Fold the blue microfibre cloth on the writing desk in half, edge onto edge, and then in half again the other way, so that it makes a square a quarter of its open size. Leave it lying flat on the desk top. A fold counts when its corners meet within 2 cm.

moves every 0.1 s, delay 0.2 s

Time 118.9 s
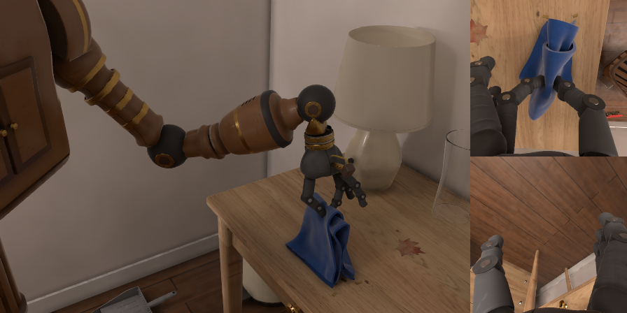C530 R501677318500600500525500597126t500425645i523574647m500574647r477574647e419630339 L542645452518597484410510457004t500511645i523423645m500489647r477422645e455626481

L458492478495498495500
L458498477496498496500
L458502477497498497500
L459506477498498498500
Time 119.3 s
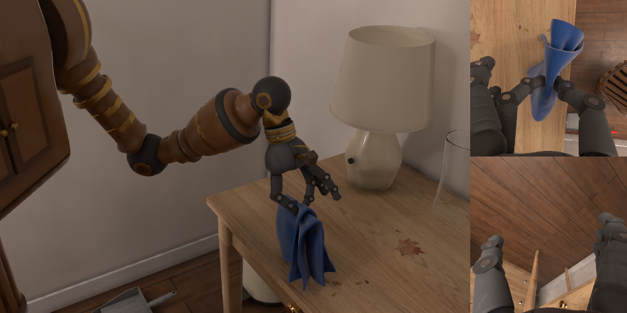C530 R501677318500600500525500597126t500425645i523574647m500574647r477574647e419630339 L525639442527593477413514452004t500511645i523423645m500489647r477422645e440633479

L461510479499498499500
L472522484502498501500
L485533490507499504500
L495539496511499507500
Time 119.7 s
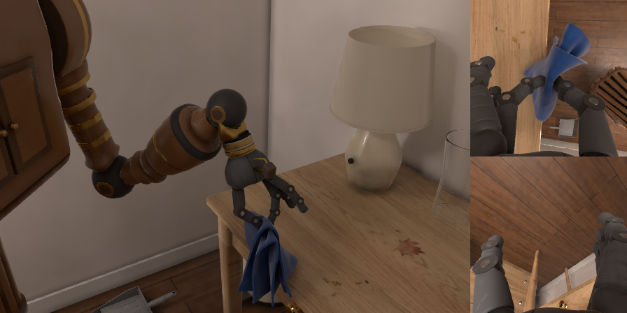C530 R501677318500600500525500597126t500425645i523574647m500574647r477574647e419630339 L508643432531592476415515449004t500511644i523423645m500489647r477422645e421640464

L503538500514499509500
L516531506515499509500
L528523513514499508500
L536516519511499506500
